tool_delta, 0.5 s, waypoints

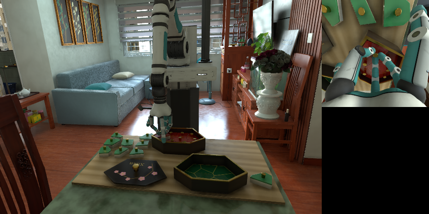R -17 429 940, 0 100 0, 92 0 39, 10, tips 0 -13 147, 101 -33 138, 8 11 147, -7 10 147, -101 -33 138. Base. Camera 514, -1 31 95, 100 5 0

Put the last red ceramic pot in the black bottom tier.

R500500521500500500490t500504497i500500500m498497499r502497498l500500500 B500500500
